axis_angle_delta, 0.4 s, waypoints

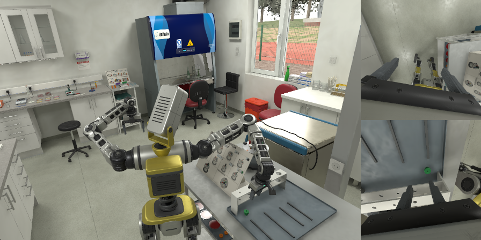R -96 -461 143, 23 10 -97, -41 91 0, 41. L 407 165 373, 0 0 -100, 0 -100 0, 110. Base. Camera -980 8 1004, 92 -10 -39, -14 -99 -7

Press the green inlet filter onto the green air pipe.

right position: -0.6 2.9 -6.5; rotation: 0.19 -0.23 -0.95 4.2
left position: 0.0 -0.1 0.0
base: 0.0 0.0 0.0
